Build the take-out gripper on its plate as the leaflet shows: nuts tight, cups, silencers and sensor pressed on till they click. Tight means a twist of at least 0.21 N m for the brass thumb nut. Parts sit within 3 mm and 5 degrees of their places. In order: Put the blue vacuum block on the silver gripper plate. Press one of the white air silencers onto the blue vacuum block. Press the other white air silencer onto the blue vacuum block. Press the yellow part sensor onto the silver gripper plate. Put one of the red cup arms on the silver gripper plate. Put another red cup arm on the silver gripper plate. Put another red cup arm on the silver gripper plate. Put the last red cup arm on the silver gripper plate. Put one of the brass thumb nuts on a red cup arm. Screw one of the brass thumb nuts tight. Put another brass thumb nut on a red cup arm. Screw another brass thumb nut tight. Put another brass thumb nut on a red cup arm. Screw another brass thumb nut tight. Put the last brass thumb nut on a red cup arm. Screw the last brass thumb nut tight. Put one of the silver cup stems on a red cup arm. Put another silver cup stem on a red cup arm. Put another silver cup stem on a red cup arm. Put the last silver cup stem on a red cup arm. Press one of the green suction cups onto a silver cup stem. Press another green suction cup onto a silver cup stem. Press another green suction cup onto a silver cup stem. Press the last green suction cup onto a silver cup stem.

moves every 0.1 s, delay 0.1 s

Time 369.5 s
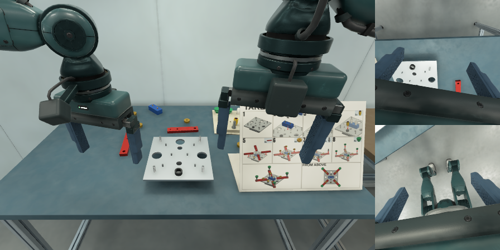C533 R527547304500600501597500474110e595514280 L461561319500600500404500527110e394498286 E515533

hold
E510502
E535507
E568513
E595518
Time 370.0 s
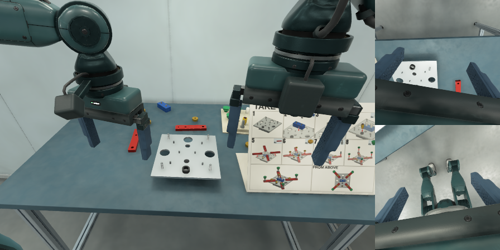C534 R537546300500600501593500462110e601513268 L472561323500600500408500539110e402497299 E522535

E607521
E599519
E571514
hold
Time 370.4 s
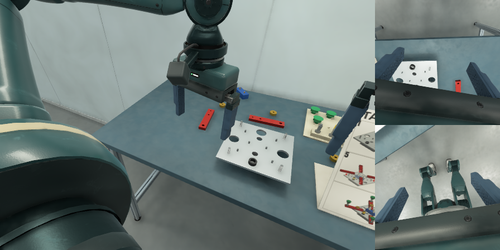C539 R563544279501600500569500427110e608512223 L514559327500600500432500573110e440496334 E547539

hold
hold
hold
hold
hold
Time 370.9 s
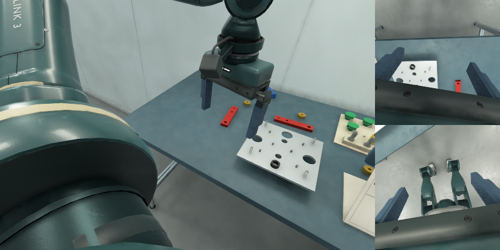C540 R566544276501600500564500424110e607512217 L519559326500600500436500577110e446495338 E550540

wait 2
L501500502501500499500
L502500506502499498500
L503501511502499498500
L504501515504499497500e496498497
L504501520505498495500e494497496
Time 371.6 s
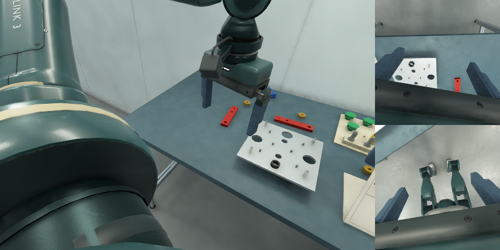C540 R566544276501600500564500424110e607512217 L520559329503600503435500576110e445495337 E550540

L504500524507498494500e493498496
L505500529508498494500e493499496
L505500533509497493500e492500496
L503498538510497493500e490499496
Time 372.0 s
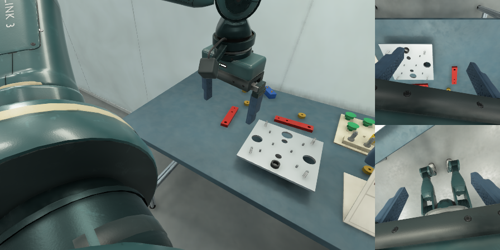C540 R566544276501600500564500423110e607511217 L523559341511598513433498574110e442495336 E550540

L501496542512498492500e489499495
L499495545514499492500e488500494
L496494549515499493500e488501494
L492492551516499494500e487501493
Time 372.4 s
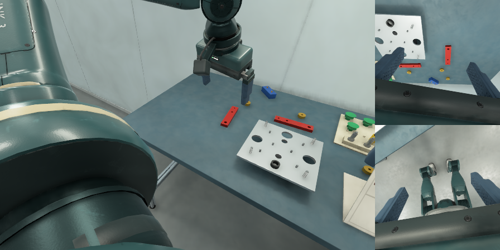C540 R566544276501600500564500424110e607512217 L523557360522592532430492571110e437495333 E550540

L488490553517500494500e486501493
L484489554518501495500e485502493
L481488552519502496500e485503493
L477488552520502498500e484504492
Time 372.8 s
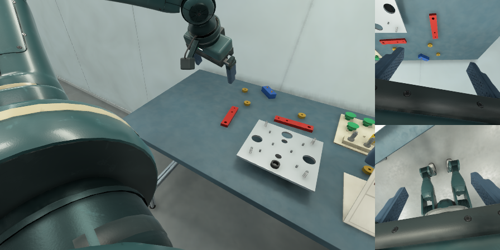C540 R566544276501600500564500424110e607512217 L517553384530579554430480568110e430496330 E550540

L473489549520503500500e484505492
L469490546520505502500e483507492
L467492542519506504500e483507492
L466496537518507505500e484508492
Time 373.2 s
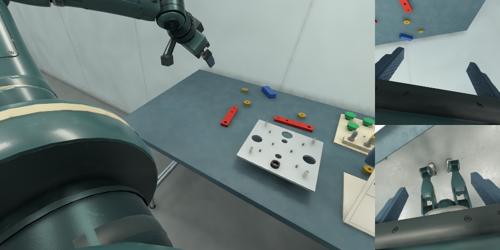C540 R566544276501600500564500424110e607512217 L506549403533562571433462564110e424498328 E550540

L466499530517507505500e483509491
L466500524514507503500e483509490
L469498516509506496500e483506487
L474493508505507488500e483506485
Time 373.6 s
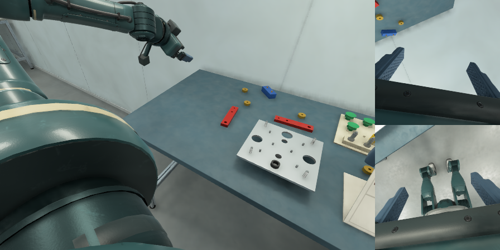C540 R566544276501600500564500424110e607512217 L489548418540544581444442559110e415502322 E550540

L484489501503511486500e485506486
L493489496503516489500e487508490
L498494491502520494500e489511494
L500502487500522499500e491514498
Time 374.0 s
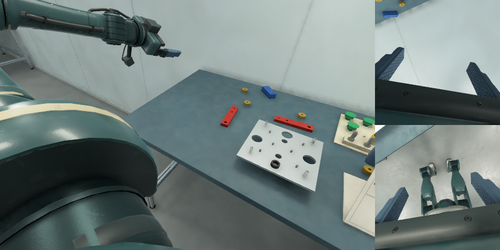C540 R566544276501600500564500424110e607512217 L484544418562531572447449568110e409506317 E550540

L498513483498522504500e493515501
L496521481497521509500e494514502
L493527482497520513500e496514504
L491530485498518516500e499515508
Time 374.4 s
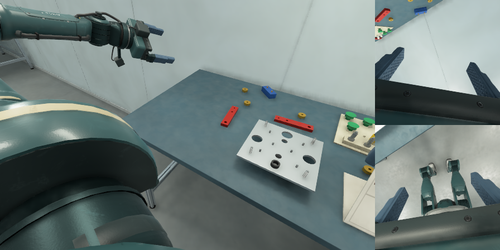C540 R566544276501600500564500424110e607512217 L482550410579539547476449582110e407512318 E550540

L488533489499517519500e501515510
L485533492499515520500e502514511
L481533494499513520500e503513511
L477533496498511521500e504512510
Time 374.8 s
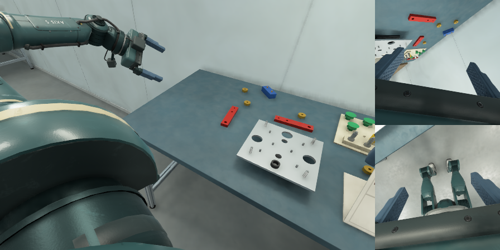C540 R566544276501600500564500424110e607512217 L476565406574562527512449585110e407519322 E550540

L474531498497509521500e504512510
L471528499497508521500e504512510
L469526500496506520500e505510509
L468523501496504519500e505509508
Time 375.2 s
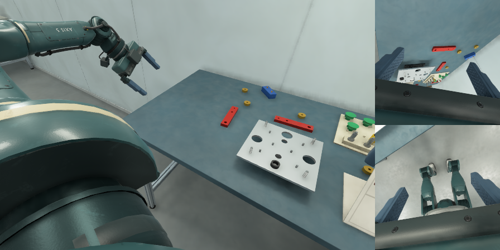C540 R566544276501600500564500424110e607512217 L464578405553583515538461584110e409524326 E550540

L469519501496503519500e504511507
L469516501496501518500e504509507
L471514500496500516500e504507506
L473511500496500515500e504508506
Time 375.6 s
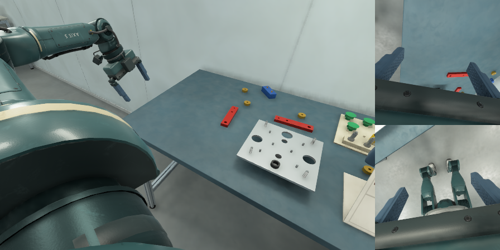C540 R566544276501600500564500424110e607512217 L450586405529596508549479584110e411528329 E550540

L476508500497500513500
L479506500497499512500
L481504500497498510500
L484503500498499508500
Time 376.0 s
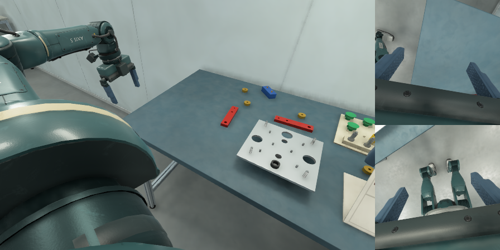C540 R566544276501600500564500424110e607512217 L439590405509600502551493585110e412530332 E550540

L488503500498499507500
L491502500498499505500e502507503
L494501500499500503500
hold
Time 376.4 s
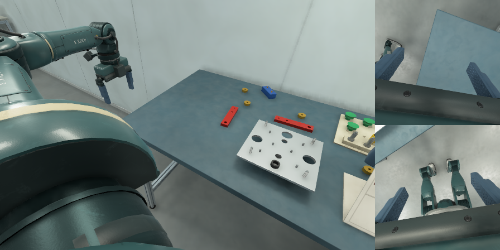C540 R566544276501600500564500424110e607512217 L434590405501600500551500586110e413531332 E550540

L499500499500500501500
hold
hold
R504503494500502500460e502496490
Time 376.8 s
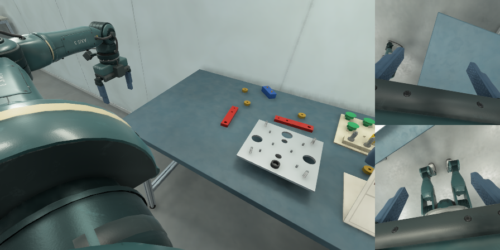C540 R566544276501600500564500423110e607512217 L434590405500600500551500586110e413531332 E550540

R508507487500504500460e505492479
R515512477500506500460e507490466
R521517469500508500462e511499457
R526522461500510500500e514512451
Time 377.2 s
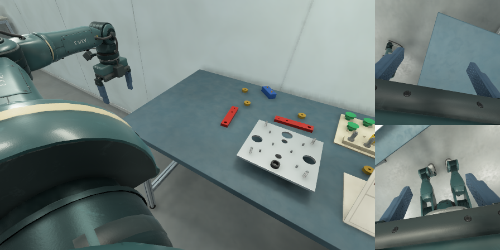C540 R571548269501600500559500419085e611509203 L434591405500600500551500586110e413531332 E550540

R529524456500511500500e513519446
R530525455500511500500e509522443
R530526455499512500500e504524443
R530526455499512500500e498525443
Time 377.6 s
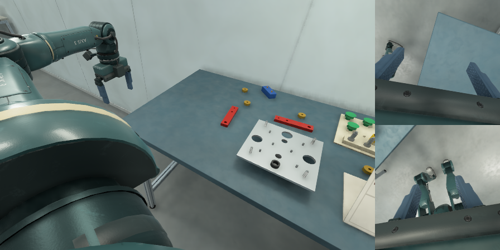C540 R583559249501600501544500410061e615519178 L434590405500600500551500586110e413531332 E550540

R530525455499512500500e492525443
R530525455499512500500e486524443
R530527455500512500500e479522445
R531527456500512500500
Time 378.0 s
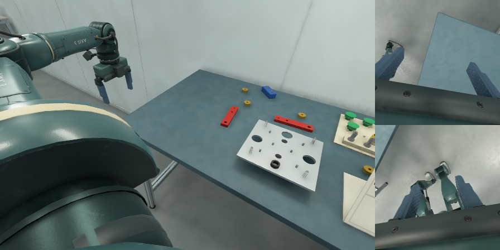C540 R597571229500600500527500404061e608530153 L434591405500600500551500586110e413531332 E550540

R531525457499512500500
R531525457499512499500
R530525456500511499500
R527524459500510500500
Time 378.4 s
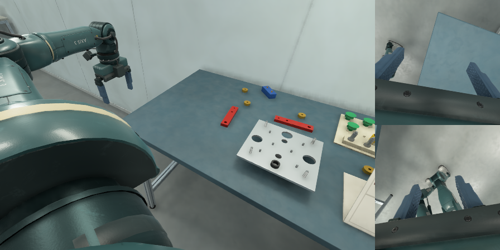C540 R611583210500600500509500400061e595538134 L434591405500600500551500586110e413531332 E550540

R524520466499509500500
R518514475499507499500
R511509483500504499500
R506504491500502499500
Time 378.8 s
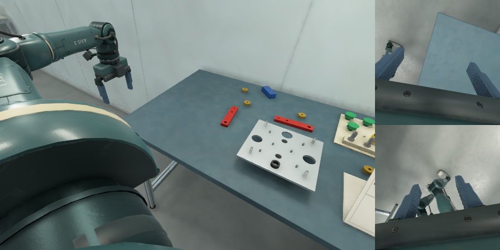C540 R620591196500600500496500400061e587540127 L434590405500600500551500586110e413531332 E550540

hold
hold
hold
hold
hold
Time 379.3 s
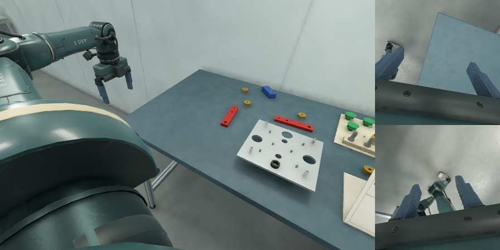C540 R621591195501600500495500400061e587540127 L434590405500600500551500586110e413531332 E550540

B501502495
B501505485
B502508474
B504511465
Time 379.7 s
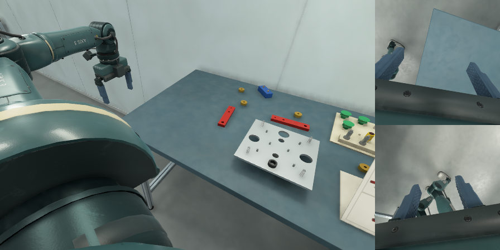C540 R621591195501600500495500400061e587540127 L434590405500600500551500586110e413531332 E550540

B505514456
B506516447
B506519439
B507521433
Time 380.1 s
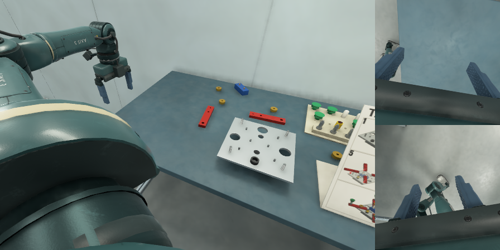C540 R621591195501600500495500400061e590540128 L434590405500600500551500586110e411531329 E550540

B508522430
B509523425
B509524423
B509524422
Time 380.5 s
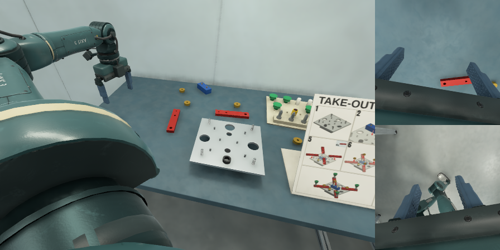C540 R621591195501600500495500400061e587540127 L434590405500600500551501586110e413531333 E550540

B509524423
B508523425
B508523427
B508521433
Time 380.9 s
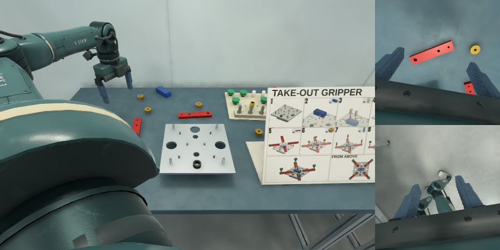C540 R621591195501600500495500400061e587540127 L434590405500600500551501586110e413531333 E550540

B507519440
B506516446
B505514454
B503511463
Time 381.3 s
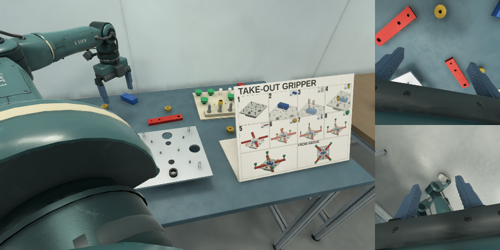C540 R621591195501600500495500400061e587540127 L434590405499600500551501586110e413531332 E550540

B502509473
B502505484
B501502493
hold
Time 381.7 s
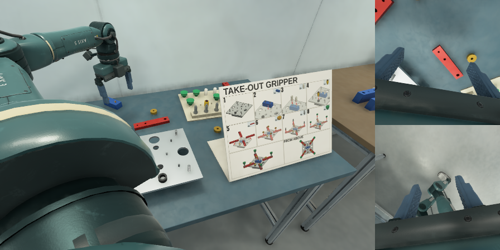C540 R621591195501600500495500400061e587540127 L434591405499600500551501586110e413531332 E550540

hold
hold
hold
hold
hold
